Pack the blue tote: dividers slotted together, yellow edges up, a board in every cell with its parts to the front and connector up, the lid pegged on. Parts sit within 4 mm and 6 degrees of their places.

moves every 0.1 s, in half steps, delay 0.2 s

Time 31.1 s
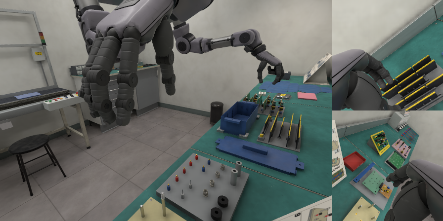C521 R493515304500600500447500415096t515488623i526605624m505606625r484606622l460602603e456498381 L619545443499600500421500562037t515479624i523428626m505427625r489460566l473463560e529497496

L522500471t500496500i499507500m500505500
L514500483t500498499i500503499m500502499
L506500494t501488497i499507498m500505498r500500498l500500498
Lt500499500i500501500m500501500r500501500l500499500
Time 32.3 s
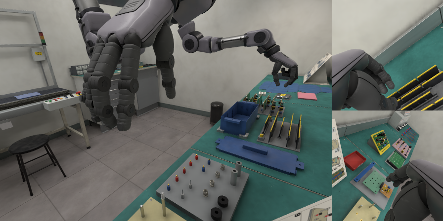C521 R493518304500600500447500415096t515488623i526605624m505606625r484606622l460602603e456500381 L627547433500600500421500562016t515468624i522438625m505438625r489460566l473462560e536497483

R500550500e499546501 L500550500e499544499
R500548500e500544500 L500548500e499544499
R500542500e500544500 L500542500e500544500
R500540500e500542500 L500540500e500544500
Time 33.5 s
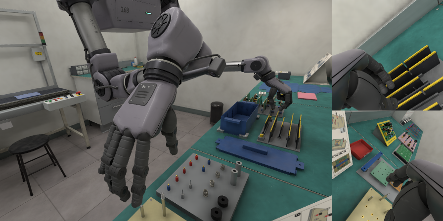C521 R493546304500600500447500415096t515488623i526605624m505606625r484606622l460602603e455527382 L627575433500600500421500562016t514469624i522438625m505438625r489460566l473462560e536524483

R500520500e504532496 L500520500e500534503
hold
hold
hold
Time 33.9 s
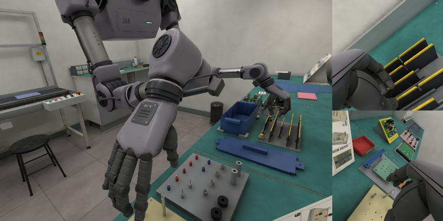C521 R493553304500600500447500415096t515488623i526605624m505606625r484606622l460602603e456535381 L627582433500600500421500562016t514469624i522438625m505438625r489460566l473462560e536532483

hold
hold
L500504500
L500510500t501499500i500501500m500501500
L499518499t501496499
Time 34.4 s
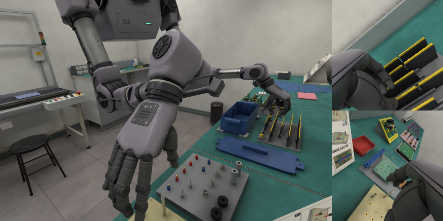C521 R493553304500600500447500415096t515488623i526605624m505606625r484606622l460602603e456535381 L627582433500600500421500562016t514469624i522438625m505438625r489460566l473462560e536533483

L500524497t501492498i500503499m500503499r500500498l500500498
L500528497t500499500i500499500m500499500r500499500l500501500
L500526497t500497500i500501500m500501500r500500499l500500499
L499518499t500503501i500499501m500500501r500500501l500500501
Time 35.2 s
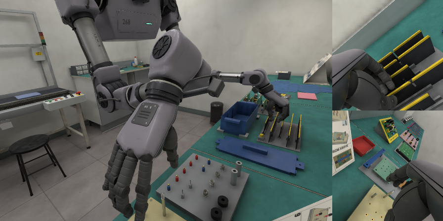C521 R493553304500600500447500415096t515488623i526605624m505606625r484606622l460602603e456535381 L627589432500600500421500562011t515465624i522439625m505439625r489460566l473462559e536533482

L500500500
Li500502500m500501501
Lt500497501i500505500m500504501
Li499505500m500505500
Lt500496501i499506500m500506500
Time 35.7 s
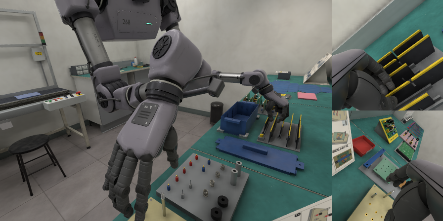C521 R493553304500600500447500415096t515488623i526605624m505606625r484606622l460602603e456535381 L627589432500600500421500562011t515466624i522441625m505440626r489460566l473462559e536533481

Lt500494500i499506500m500506500
Lt500494500m500505500
Lt500492497i500504498m500503498
Lt502478491i499510495m500509494r500500498l500500498
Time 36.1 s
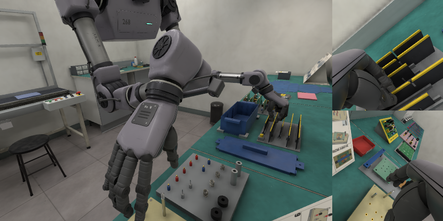C521 R493553304500600500447500415096t515488623i526605624m505606625r484606622l460602603e456535381 L627589432500600500421500562001t515462625i521447626m505447626r489460566l473462559e536533481

Lt505467482i499516491m500515490r500500497
Lt505465481i499518491m500516490l500500497
Li498519491m500518489r500500497
Lr500500497l500500498
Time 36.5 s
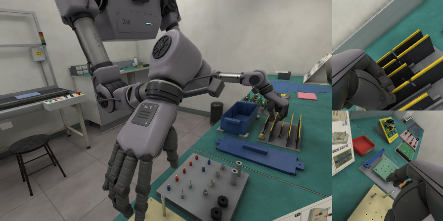C521 R493553304500600500447500415096t515488623i526605624m505606625r484606622l460602603e456535381 L627590432500600500421500562000t515459624i521447625m505447625r489460564l473462558e536533481

Ll500500498
Lt506466482r500500497l500500498
hold
Lr500499497l500499498
L500496500
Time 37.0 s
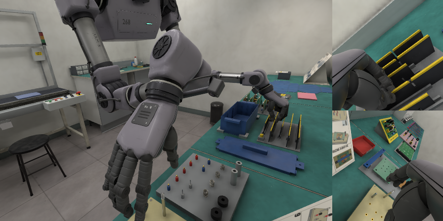C521 R493553304500600500447500415096t515488623i526605624m505606625r484606622l460602603e456535381 L627590432500600500421500562000t514459624i521448625m505447625r489460560l473462555e536533481

L500492500
L500486500r500499499l500499498
L499482499
L499476499
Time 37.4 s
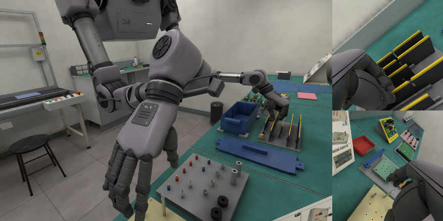C521 R493553304500600500447500415096t515488623i526605624m505606625r484606622l460602603e456535381 L627589432500600500421500562000t514459624i521448625m505447625r488459557l473461553e536533482

L500472500r500499499l500499499
L501462501
L500454503
L500448500
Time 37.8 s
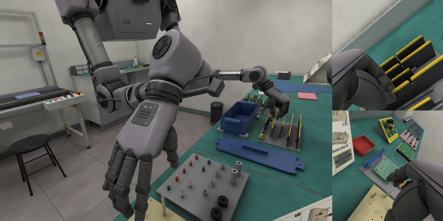C521 R493553304500600500447500415096t515488623i526605624m505606625r484606622l460602603e456535381 L627584432500600500421500562000t514459624i521447625m505448625r488458556l472461551e535533482

L500448500
L501448499
L501456501
L501466501
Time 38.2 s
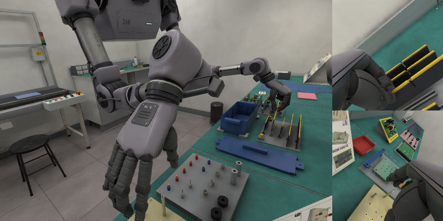C521 R493553304500600500447500415096t515488623i526605624m505606625r484606622l460602603e456535381 L627574432500600500421500562000t514459624i521447625m505448625r488457556l472460551e536532484

L501478499
hold
hold
hold
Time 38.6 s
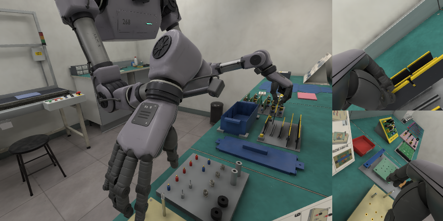C521 R493553304500600500447500415096t515488623i526605624m505606625r484606622l460602603e456535381 L627567433500600500421500562000t514459624i521447625m505448625r488457556l472460551e538532485

L489500509
L476500519
L458500535500502500500t507466481i498520490m500517490
L446502545
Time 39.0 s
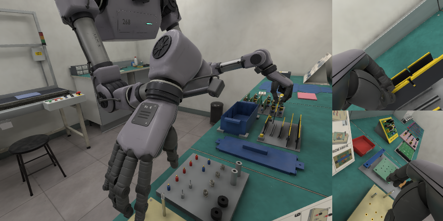C521 R493553304500600500447500415096t515488623i526605624m505606625r484606622l460602603e456535381 L627566433500600500421500562000t514459624i521447625m505448625r488457556l472460551e537532485

L437502551499502499500
L435502551497502500500
L435502551497502500500
L436504549
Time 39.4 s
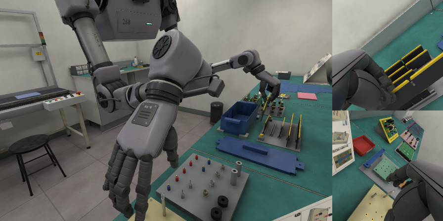C521 R493553304500600500447500415096t515488623i526605624m505606625r484606622l460602603e456535381 L617567441501600500422501562000t515459624i521447625m505448625r488457556l472460551e529534498

L436504549499502501500
L436504549499502501500
L437502551
L444504544499502499500
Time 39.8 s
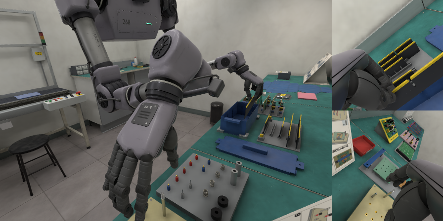C521 R493553304500600500447500415096t515488623i526605624m505606625r484606622l460602603e456535381 L603567451501600498423502563000t515459624i521447625m505448625r488457556l472460551e520533516

L458502532
L474502522499502501500
hold
L497500503
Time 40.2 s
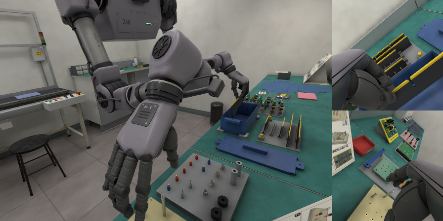C521 R493553304500600500447500415096t515488623i526605624m505606625r484606622l460602603e456535381 L592568460502600498423503564000t515459624i521447625m505448625r488457556l472460551e512526532

hold
hold
L500502500
L500504500
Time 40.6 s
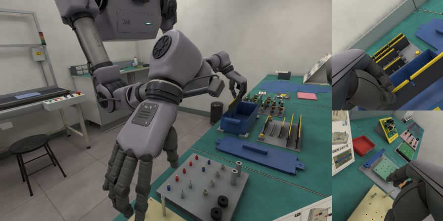C521 R493553304500600500447500415096t515488623i526605624m505606625r484606622l460602603e456535381 L590568461501600497424503565000t515459624i521447625m505448625r488457556l472460551e512524535

L501508499500502497500
L501512499498504496500
L500514500
L500512500499502499500
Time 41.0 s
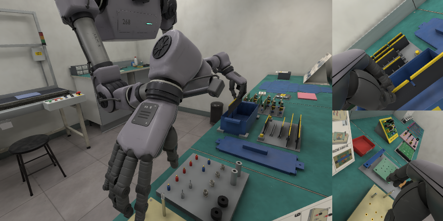C521 R493553304500600500447500415096t515488623i526605624m505606625r484606622l460602603e456535381 L590569461502600497424503565000t515459624i521447625m505448625r488457556l472460551e511525534

L500508500499502499500
L500506500499502499500
hold
hold
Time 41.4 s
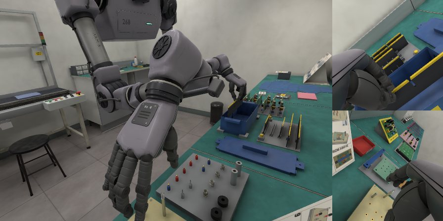C521 R493553304500600500447500415096t515488623i526605624m505606625r484606622l460602603e456535381 L590571461503600496426505567000t515459624i521447625m505448625r488457556l472460551e510525534

hold
L500502500
L500506500
L500510500
L500514500
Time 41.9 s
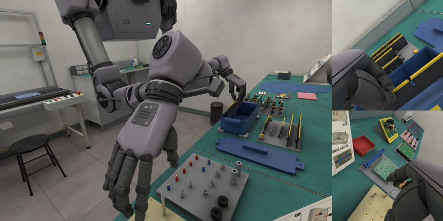C521 R493553304500600500447500415096t515488623i526605624m505606625r484606622l460602603e456535381 L590572461503600496426505567000t515459624i521447625m505448625r488457556l472460551e510525534

L500516500
L500516500
L500514500t506467482
L499514501
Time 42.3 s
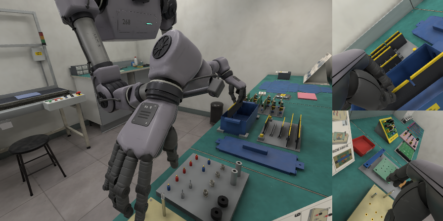C521 R493553304500600500447500415096t515488623i526605624m505606625r484606622l460602603e456535381 L590575461503600496426505567000t515459624i521447625m505448625r488457556l472460551e509526533

L500510500
L500506500
hold
hold
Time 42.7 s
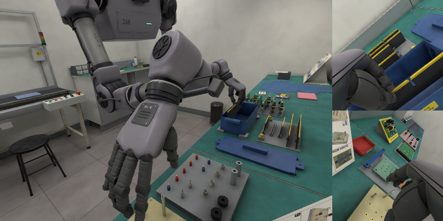C521 R493553304500600500447500415096t515488623i526605624m505606625r484606622l460602603e456535381 L590577461503600496426505567000t515459624i521447625m505448625r488457556l472460551e508527531

hold
L500504500
L500510500
L500516500
L501522499
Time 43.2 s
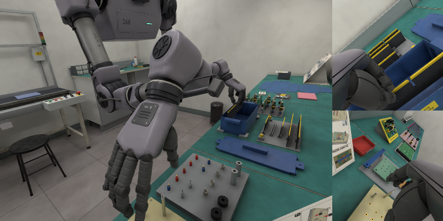C521 R493553304500600500447500415096t515488623i526605624m505606625r484606622l460602603e456535381 L590578461503600496426505567000t515459624i521447625m505448625r488457556l472460551e507527531

L501526499
L501526499499500499500
L500526500
L501526501
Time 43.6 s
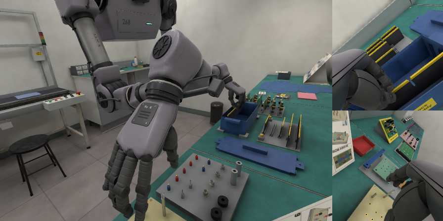C521 R493553304500600500447500415096t515488623i526605624m505606625r484606622l460602603e456535381 L590582461503600496426505567000t515459624i521447625m505448625r488457556l472460551e506529528

L500526500
L500524500
L499518499
L500510500
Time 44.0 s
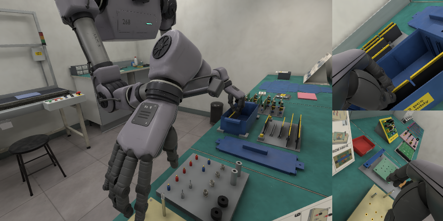C521 R493553304500600500447500415096t515488623i526605624m505606625r484606622l460602603e456535381 L590588461504600495426506567000t515459624i521447625m505448625r488457556l472460551e505530526

L500504500
hold
Li498521489
hold
Lt504474488i499516492m500512493
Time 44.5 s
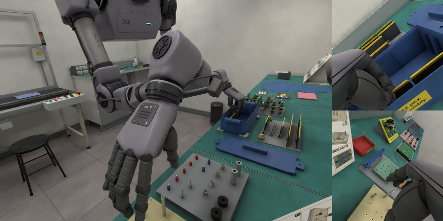C521 R493553304500600500447500415096t515488623i526605624m505606625r484606622l460602603e456535381 L590590461504600495426506567000t515459624i521447625m505448625r488457556l472460551e504531525

Lt501491497i500506498m500504498
Lt500501500i500499500m500499500
hold
Li500499500m500499500
Lt500500499
Lt500502500i500497500m500497500
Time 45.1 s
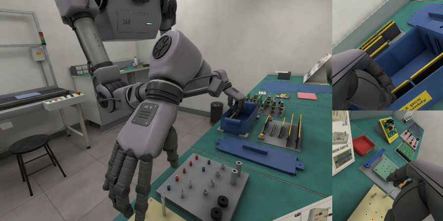C521 R493553304500600500447500415096t515488623i526605624m505606625r484606622l460602603e456535381 L590590461504600495426506567001t515461624i521445626m505446625r488457556l472460551e504531525

Lt500504500i500497500
Lt500504500
hold
hold
hold
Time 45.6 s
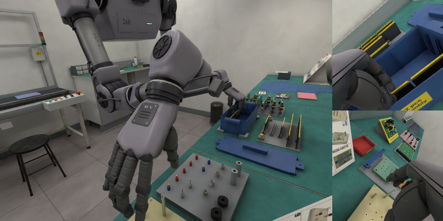C521 R493553304500600500447500415096t515488623i526605624m505606625r484606622l460602603e456535381 L591590461504600495426506567005t515463624i521443626m505444625r488457556l472460551e504531524

L500494503t500502500
L500484503
L501470501t500502500
L500460500
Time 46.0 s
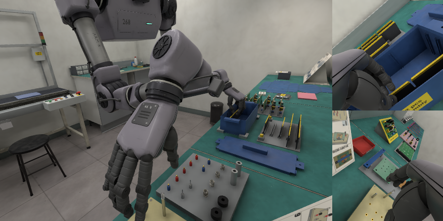C521 R493553304500600500447500415096t515488623i526605624m505606625r484606622l460602603e456535381 L591589461504600495426506567007t515464624i521442626m505443625r488457556l472460551e504531525

L504456496t500500501i500499500m500499500r500501503l500501502
L513458493m500498500r500502506l500501504
L535470475t500499500r500503507l500501505
L560484458r500501506l500501505
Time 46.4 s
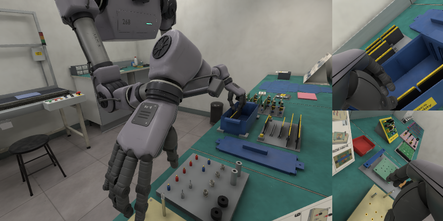C521 R493553304500600500447500415096t515488623i526605624m505606625r484606622l460602603e456535381 L591582461504600495426506567009t515466624i521442626m505443625r488457556l472460551e506529528

L574494443501500501500r500500504l500501504
L576498440i500499500m500499500r500500503l500501503
L574498440l500501502
L572498439t500501500
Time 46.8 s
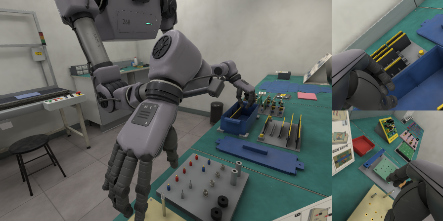C521 R493553304500600500447500415096t515488623i526605624m505606625r484606622l460602603e456535381 L601578454504600495426506567009t515465624i521441626m505442625r489460564l473462557e515533518

L574498440l500500501
L574500440m500499500
L575500442
L575500442501498499500t500501500i500499500
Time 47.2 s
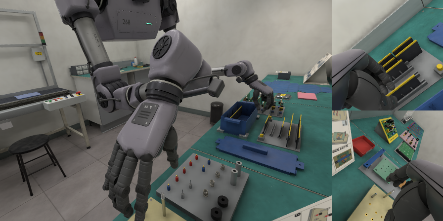C521 R493553304500600500447500415096t515488623i526605624m505606625r484606622l460602603e456535382 L616578441503600496426505567010t515466624i522441626m505441625r489460566l473463559e527535499

L574500440
L575498439
L571500440501500499500
L565504446
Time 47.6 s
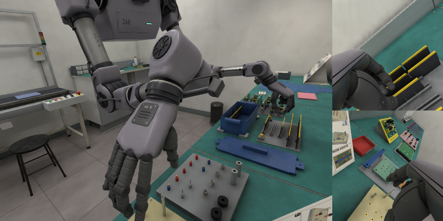C521 R493553304500600500447500415096t515488623i526605624m505606625r484606622l460602603e456535382 L632578429503600496425504566012t515466624i522440626m505440625r489460566l473462560e540531482

L543518464
L522530483
L506536497
L503526500
